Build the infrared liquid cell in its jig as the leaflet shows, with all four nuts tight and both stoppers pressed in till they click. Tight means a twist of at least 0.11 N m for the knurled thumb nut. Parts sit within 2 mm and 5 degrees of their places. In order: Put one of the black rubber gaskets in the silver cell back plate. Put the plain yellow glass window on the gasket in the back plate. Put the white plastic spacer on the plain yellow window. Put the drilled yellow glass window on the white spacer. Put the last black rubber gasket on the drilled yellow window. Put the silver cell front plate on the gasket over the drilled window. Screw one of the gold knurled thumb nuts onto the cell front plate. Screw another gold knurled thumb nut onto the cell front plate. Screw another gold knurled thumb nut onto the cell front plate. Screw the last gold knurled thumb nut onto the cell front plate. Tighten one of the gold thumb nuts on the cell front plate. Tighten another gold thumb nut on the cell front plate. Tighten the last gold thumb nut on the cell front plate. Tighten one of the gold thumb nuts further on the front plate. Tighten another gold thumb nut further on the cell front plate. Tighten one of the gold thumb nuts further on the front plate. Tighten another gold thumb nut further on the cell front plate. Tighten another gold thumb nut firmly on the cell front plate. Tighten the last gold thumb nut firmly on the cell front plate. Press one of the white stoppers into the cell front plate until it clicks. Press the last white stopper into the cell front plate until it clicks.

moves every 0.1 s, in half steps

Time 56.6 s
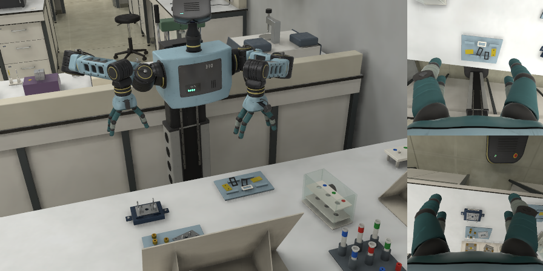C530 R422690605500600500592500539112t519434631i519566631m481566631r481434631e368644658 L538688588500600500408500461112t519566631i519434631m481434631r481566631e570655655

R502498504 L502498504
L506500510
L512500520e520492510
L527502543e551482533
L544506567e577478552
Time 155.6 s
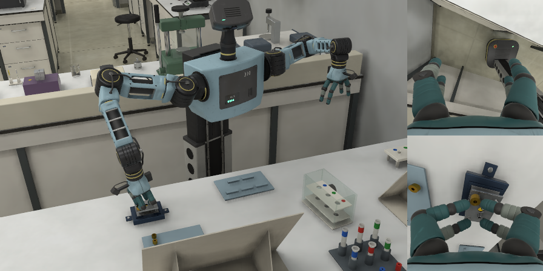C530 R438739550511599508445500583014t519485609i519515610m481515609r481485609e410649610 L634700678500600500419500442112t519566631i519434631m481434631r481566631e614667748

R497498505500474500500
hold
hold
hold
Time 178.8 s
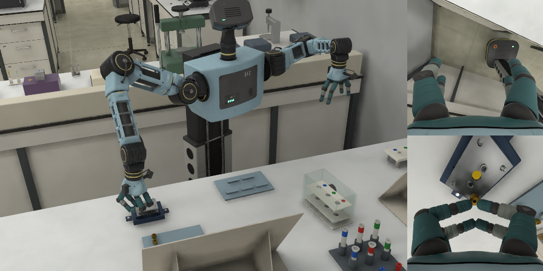C530 R431740543492599489581500442006t519488608i519510609m481507608r481494608e421631601 L634700678500600500419500442112t519566631i519434631m481434631r481566631e614667748

R495500505500514500500t500495500i500504500m500504500r500496500
R497500503t500498500
Ri500503500
hold
Rm500503500r500496500
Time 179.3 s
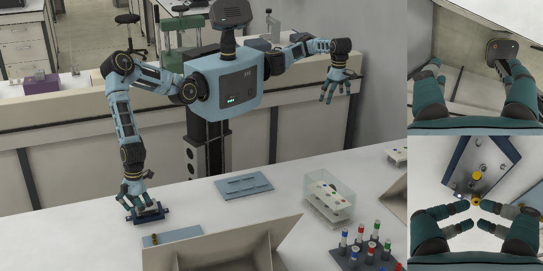C530 R430740543492599489579500439013t519485608i519515609m481511608r481490608e421631601 L634700678500600500419500442112t519566631i519434631m481434631r481566631e614667748

R500498500m500503501r500496501
R500486502t500500501m500503501r500496501
R502474499500496500500t500499501i500501500m500503501r500497501
R512466486500472500500
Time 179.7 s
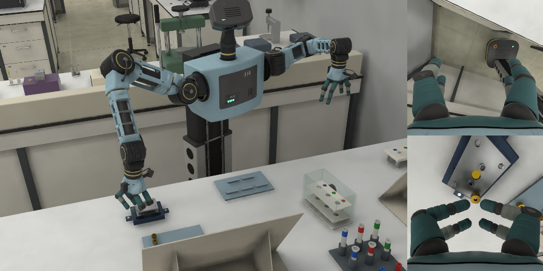C530 R431738543492599489580500440014t519485609i519515609m481514608r481486609e421630602 L634700678500600500419500442112t519566631i519434631m481434631r481566631e614667748

R521464472500444500500e486512515
R531472458502416500500
R539482452502398499500t500499500m500501500r500498500
R541492453502386499500
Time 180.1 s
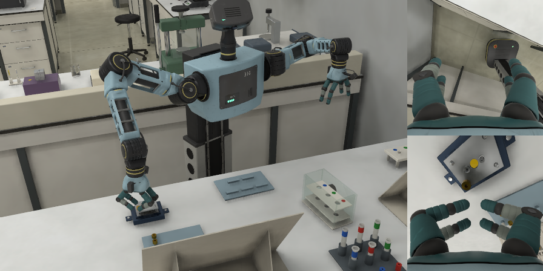C530 R436734537497599488598500480015t519484609i519516609m481515609r481485609e419633603 L634700678500600500419500442112t519566631i519434631m481434631r481566631e614667748

R541498459502382499500
R539500469502380500500
R534500478500380500500
R530500487500378500500
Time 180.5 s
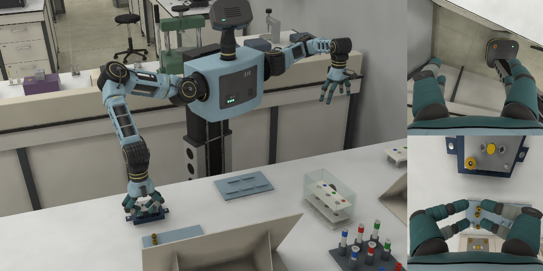C530 R442734532505599490590500544016t519484609i519516609m481516609r481484609e417640600 L634700678500600500419500442112t519566631i519434631m481434631r481566631e614667748

R529500493500378500500i500501500m500501500
R526502496501378502500
R523502498501380502500
R519502497500380502500e496536484
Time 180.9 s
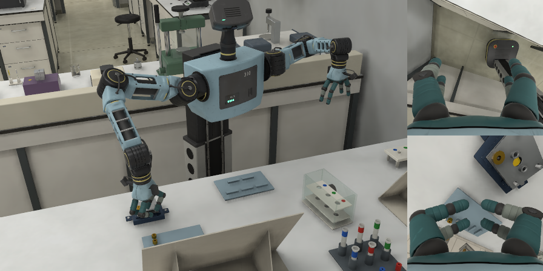C530 R446734531509600496543500590017t519484609i519517609m481517609r481483609e416645597 L634700678500600500419500442112t519566631i519434631m481434631r481566631e614667748

R516502500500380502500
R512502501500380502500
R510502502500380502500
R506502500500378502500
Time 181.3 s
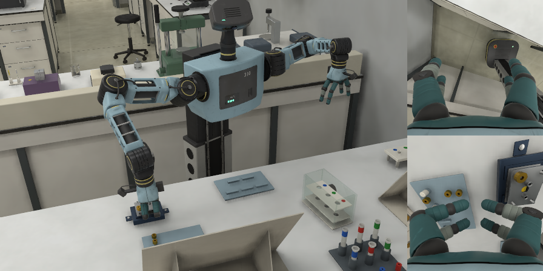C530 R448734531509600502479500598017t519484609i519517609m481517609r481483609e415650595 L634700678500600500419500442112t519566631i519434631m481434631r481566631e614667748

R503504497500380502500
R504512493498380501500
R503522486498382501500t500499500i500501500r500499500
R505534481498392501500
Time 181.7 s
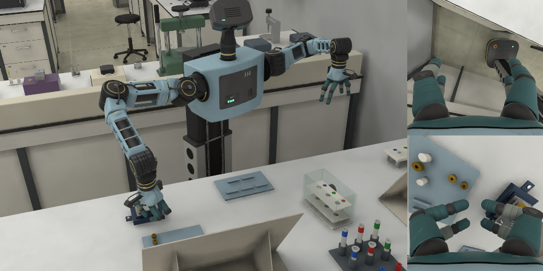C530 R449737529505600506424500564017t519483609i519517609m481517609r481483609e416654592 L634700678500600500419500442112t519566631i519434631m481434631r481566631e614667748

R506542477498408501500
R505540479498430501500
R504530483498452500500
R502518490498472500500
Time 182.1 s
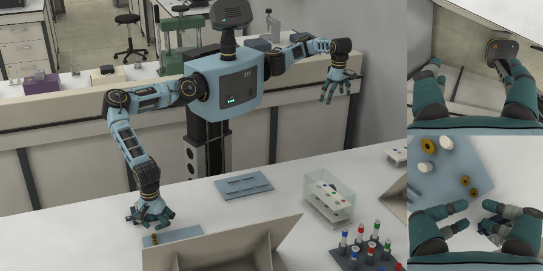C530 R450743526502600507405500531019t519483609i519517609m481517609r481483609e418660587 L634700678500600500419500442112t519566631i519434631m481434631r481566631e614667748

hold
hold
hold
hold
R499506504
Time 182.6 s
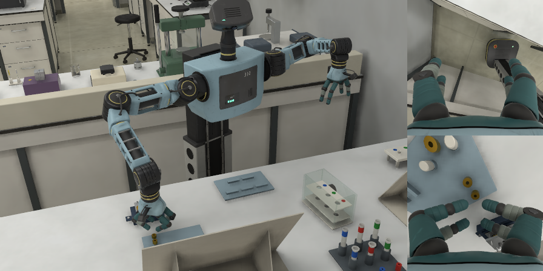C530 R450744525502600507404500528019t519483609i519517609m481517609r481483609e419661587 L634700678500600500419500442112t519566631i519434631m481434631r481566631e614667748

R499514504t500502499i500497499m500497499r500503499
R500524506t500502500i500498500m500498500r500502500
R499528504t500502499i500497499m500497499r500503499
R499526504t500500501i500500501m500500501r500500501
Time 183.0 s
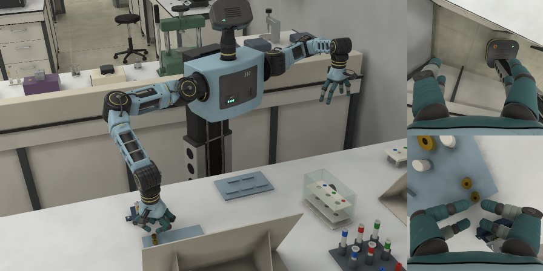C530 R450747526502600507404500528015t519485609i519516609m481515608r481485609e419662586 L634700678500600500419500442112t519566631i519434631m481434631r481566631e614667748

R500520502t500500501i500500501r500500501
hold
Rt500501500
hold
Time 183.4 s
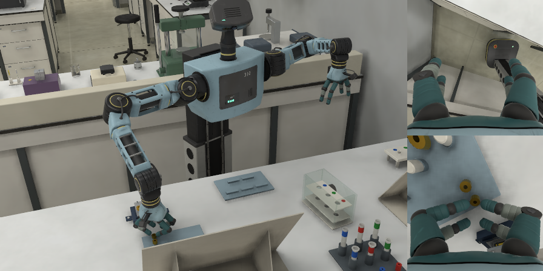C530 R450749526502600507404500528015t519485610i519516609m481515609r481484609e419663585 L634700678500600500419500442112t519566631i519434631m481434631r481566631e614667748

Rt500506500i500495500m500495500r500505500
hold
Rt500505500i500495500m500495500r500505500
Rt500500499m500495500r500505500
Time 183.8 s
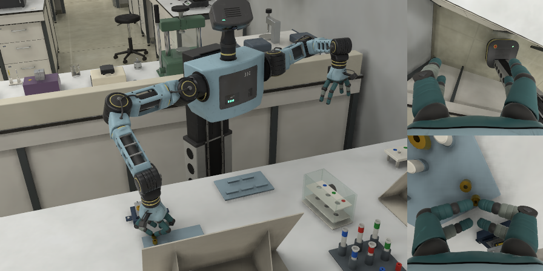C530 R450749526502600506404500528006t519490610i519512610m481510609r481489609e419663585 L634700678500600500419500442112t519566631i519434631m481434631r481566631e614667748

Ri500500499m500495500r500505500
Rm500495500r500505500
Rt500501500i500498499m500499499r500501499
R500500502t500504499i500495498m500497497r500503497
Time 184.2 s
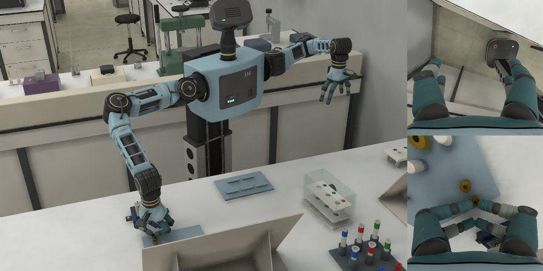C530 R450749526502600507404500528006t519489609i519511609m481507609r481493609e419663585 L634700678500600500419500442112t519566631i519434631m481434631r481566631e614667748

Rt500505497i500492496m500495495r500505495
Rt500506496i500491494m500494494r500507494
hold
Rm500495496
Rr500505496
R500498502
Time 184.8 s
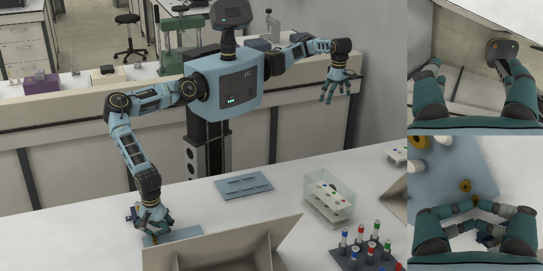C530 R450749526502600506404500528005t519490609i519511609m481506607r481494607e419663586 L634700678500600500419500442112t519566631i519434631m481434631r481566631e614667748

R500490502
R499476504
R498450508500496500500
R496432517500486500500
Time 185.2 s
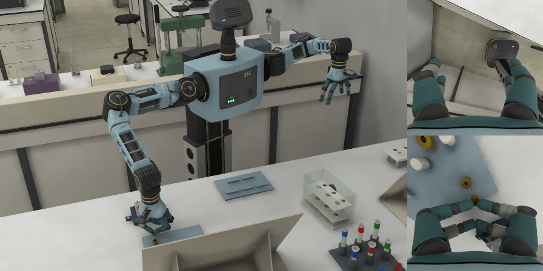C530 R450745526502600506404500527005t519490609i519511609m481506607r481494607e419661586 L634700678500600500419500442112t519566631i519434631m481434631r481566631e614667748

R489428543500460500500
R482440570500430500500e478436554
R477458583502408500500e479438559
R476472580502394500500e481448559
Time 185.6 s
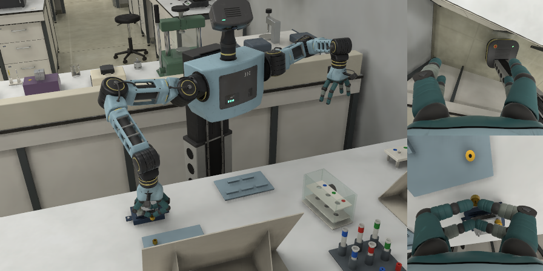C530 R447736536499600506400499491005t519490609i519511609m481506607r481494607e415652594 L634700678500600500419500442112t519566631i519434631m481434631r481566631e614667748

R477484568502390500500
R477490558502388500500
R479494550502388500500
R480494545502388500500
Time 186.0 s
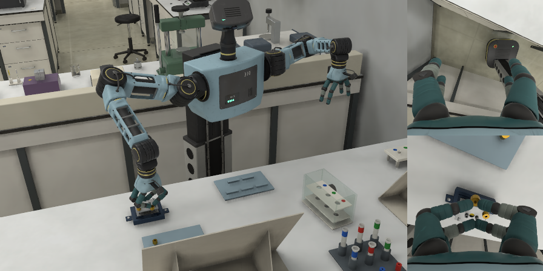C530 R443734545495600504424499435005t519490609i519511609m481506607r481494607e414645601 L634700678500600500419500442112t519566631i519434631m481434631r481566631e614667748

R483494541502390499500
R486496540502390499500
R488496540502390500500
R489498543502394500500
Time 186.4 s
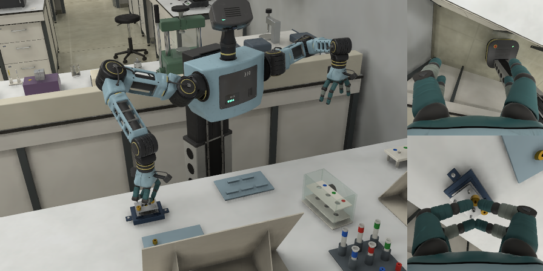C530 R441734551493600501474499403005t519490609i519511609m481506607r481494607e413641607 L634700678500600500419500442112t519566631i519434631m481434631r481566631e614667748

R493502546502404500500
R494504548502420500500e496486540
R498506541502442500500
R498506532500462500500
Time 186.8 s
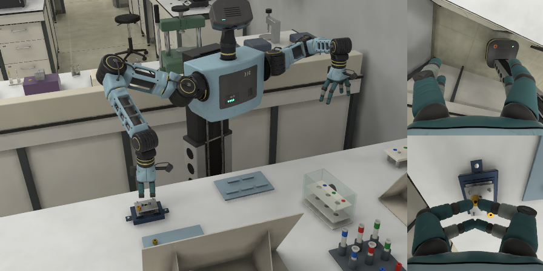C530 R440734558493600499517500401005t519490609i519511609m481506607r481494607e412638614 L634700678500600500419500442112t519566631i519434631m481434631r481566631e614667748

hold
hold
R499500504
hold
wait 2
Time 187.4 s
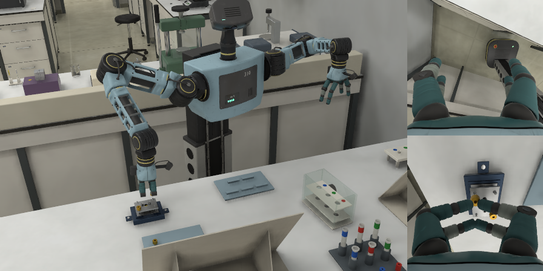C530 R440735559493600498522500403005t519490609i519511609m481506607r481494607e412638616 L634700678500600500419500442112t519566631i519434631m481434631r481566631e614667748

R500504502
R500508502
R500512502
R500512502
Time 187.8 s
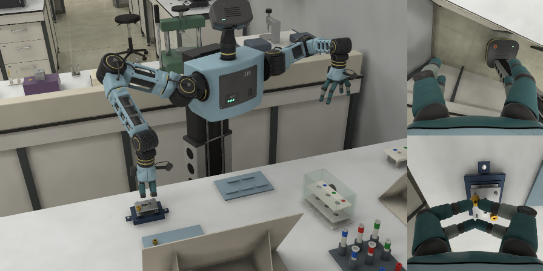C530 R440736559493600498522500402005t519490609i519511609m481506607r481494607e412638615 L634700678500600500419500442112t519566631i519434631m481434631r481566631e614667748

R500512502
R500512502
R500512502
R500512502
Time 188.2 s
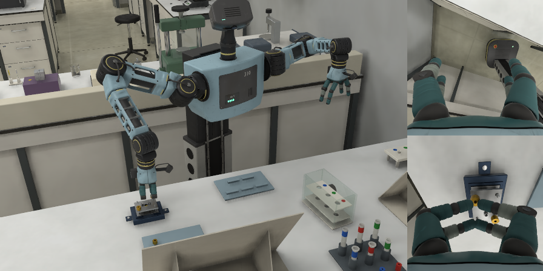C530 R440738560493600498522500402005t519490609i519511609m481506607r481494607e412638614 L634700678500600500419500442112t519566631i519434631m481434631r481566631e614667748

hold
hold
hold
hold
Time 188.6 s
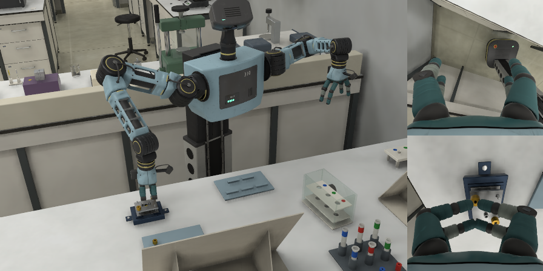C530 R440739559493600498522500402005t519490609i519511609m481506607r481494607e412639613 L634700678500600500419500442112t519566631i519434631m481434631r481566631e614667748

hold
R499500510500546500500
R500500516500594500500
R501500521500632500500
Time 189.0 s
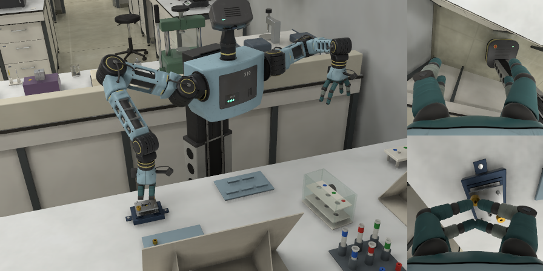C530 R440739561493600500494500400005t519490609i519511609m481506607r481494607e413638613 L634700678500600500419500442112t519566631i519434631m481434631r481566631e614667748

R505500522500648500500e502498500
R509498521500652500500
R514498518500654500500
R517498515502654500500t500505497i500490493
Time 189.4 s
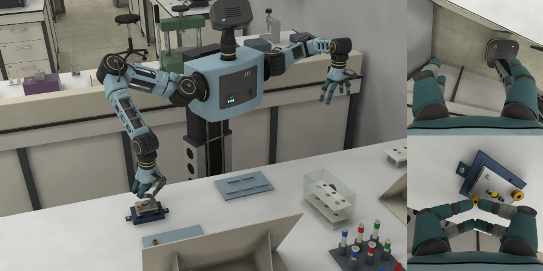C530 R442739564495600505422500437005t519490609i519511609m481506607r481494607e413638613 L634700678500600500419500442112t519566631i519434631m481434631r481566631e614667748

R518500511502654500500e501498496
R519500507500654500500e503498495
R520500501500654500500e501498496
R519500497500654500500e503494497
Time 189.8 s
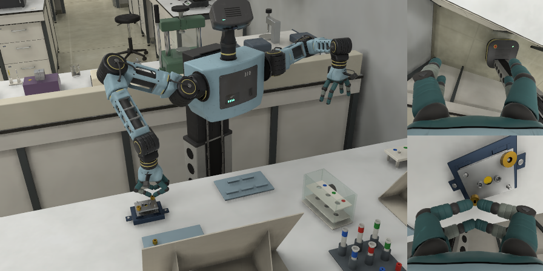C530 R445739565501600507401500516005t519489610i519510609m481506607r481494607e413637613 L634700678500600500419500442112t519566631i519434631m481434631r481566631e614667748

R518500492500654500500e505494495
R515500489500654500500e508490494
R512500485500656502500e508488492
R507500481500656500500e508488492
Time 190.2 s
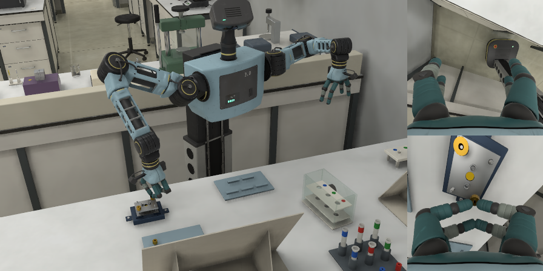C530 R448739563506600504446500584005t519489610i519510609m481506607r481494607e414636611 L634700678500600500419500442112t519566631i519434631m481434631r481566631e614667748

R503500480500656500500e508486492
R497500481500654500500e511484490
R492500482500654500500e513482489
R488500483500654500500e517478488
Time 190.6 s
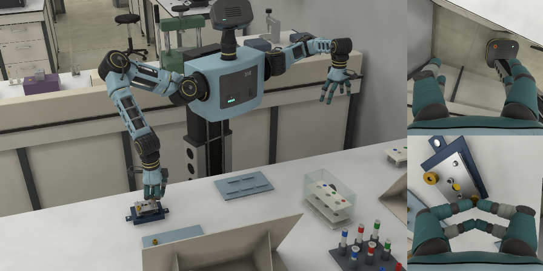C530 R449739559507600499527499596005t519489610i519510609m481506607r481494607e416634610 L634700678500600500419500442112t519566631i519434631m481434631r481566631e614667748

R484500483500656500500e517478488
R479500486500656500500e520478486
R476500490500656502500e520476485
R475500494500654502500
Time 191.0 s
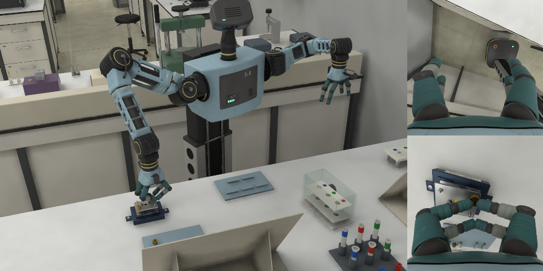C530 R446739557503600494591500542005t519489610i519510609m481506607r481494607e419630608 L634700678500600500419500442112t519566631i519434631m481434631r481566631e614667748

R474500498500654502500
R474500504500654500500
R476500506500648500500t500505497i500494496m500496498r500504498
R482500508500614502500t500502499i500498499m500499499r500501499
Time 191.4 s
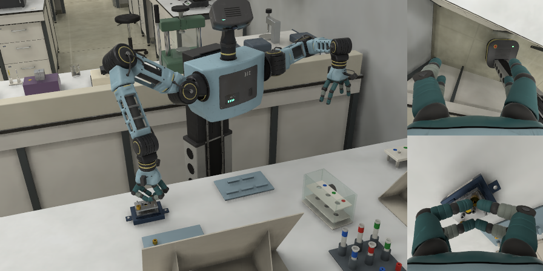C530 R443739556498600494593500462005t519489610i519510609m481506607r481494607e423626605 L634700678500600500419500442112t519566631i519434631m481434631r481566631e614667748

R488500507500572502500t500499500i500501500m500501500r500499500
R492500506500536502500t500496500i500503500m500503500r500497500
Rt500494500i500505499m500505499r500495499
Ri500504500
